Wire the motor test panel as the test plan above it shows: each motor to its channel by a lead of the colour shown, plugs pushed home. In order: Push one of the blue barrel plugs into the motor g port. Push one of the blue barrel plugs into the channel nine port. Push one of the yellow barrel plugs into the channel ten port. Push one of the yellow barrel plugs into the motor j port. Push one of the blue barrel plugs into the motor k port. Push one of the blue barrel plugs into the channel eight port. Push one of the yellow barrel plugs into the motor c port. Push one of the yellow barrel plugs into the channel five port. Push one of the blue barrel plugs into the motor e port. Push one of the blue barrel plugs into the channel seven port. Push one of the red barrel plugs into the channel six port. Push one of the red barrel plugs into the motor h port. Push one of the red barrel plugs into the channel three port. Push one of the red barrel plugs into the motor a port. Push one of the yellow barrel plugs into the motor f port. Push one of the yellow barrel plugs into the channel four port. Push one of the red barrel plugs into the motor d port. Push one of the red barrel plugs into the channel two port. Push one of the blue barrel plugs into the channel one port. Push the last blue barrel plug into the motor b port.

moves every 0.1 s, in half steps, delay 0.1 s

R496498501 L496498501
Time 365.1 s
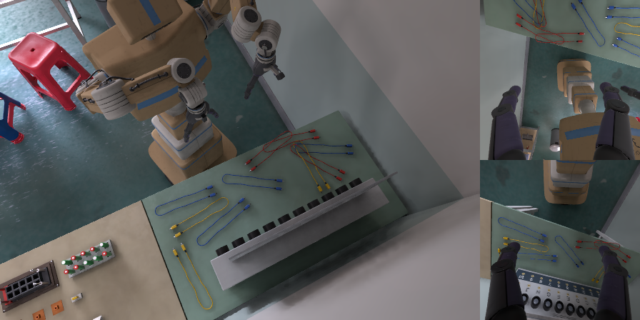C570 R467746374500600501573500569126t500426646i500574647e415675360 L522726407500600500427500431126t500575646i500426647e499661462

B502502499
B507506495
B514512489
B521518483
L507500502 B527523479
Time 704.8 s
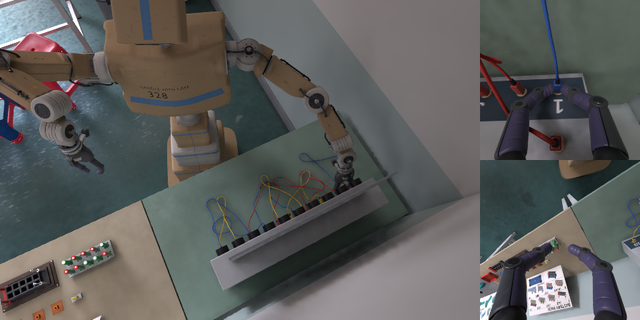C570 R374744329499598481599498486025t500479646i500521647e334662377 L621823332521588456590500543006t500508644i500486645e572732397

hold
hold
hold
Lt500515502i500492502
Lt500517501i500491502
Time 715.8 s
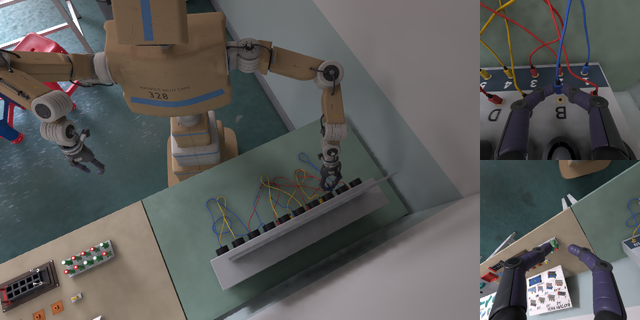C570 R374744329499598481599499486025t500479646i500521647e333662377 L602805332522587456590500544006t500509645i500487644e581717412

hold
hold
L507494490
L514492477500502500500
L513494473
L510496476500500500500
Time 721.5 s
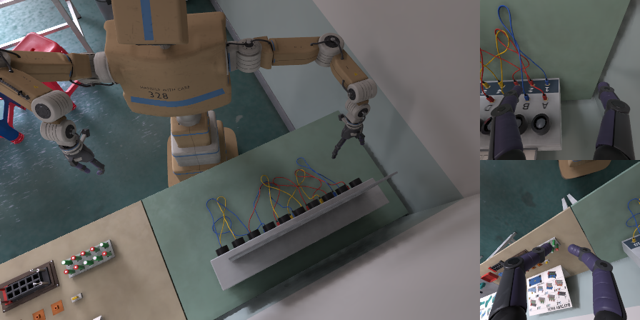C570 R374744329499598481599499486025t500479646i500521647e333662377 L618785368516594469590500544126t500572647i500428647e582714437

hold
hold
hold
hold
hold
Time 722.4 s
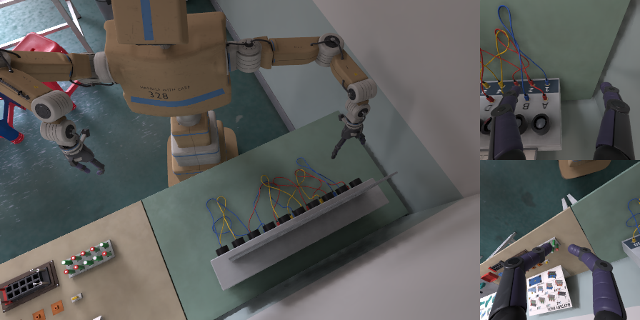C570 R374744329499598481599499486025t500479646i500521647e333662377 L618785368516594469590500544126t500575646i500426646e582714437

done
